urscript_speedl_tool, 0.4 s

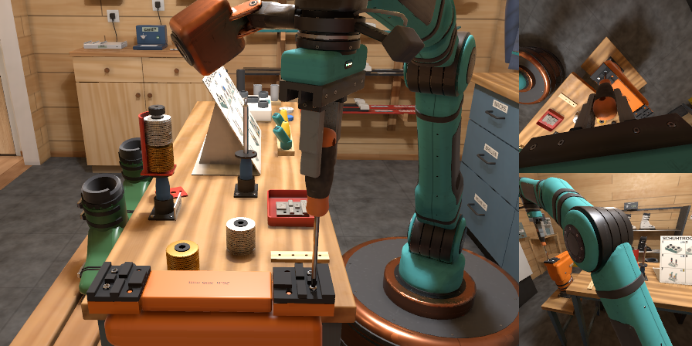R 67 179 485, -2 100 0, -54 0 -84, 31. Camera 1292, 0 37 93, 100 -1 0

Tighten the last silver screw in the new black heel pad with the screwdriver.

speedl(in_tool([-0.001, 0.001, -0.007, 0.06, 0.01, 1.60]), a=5)
rq_move(205)
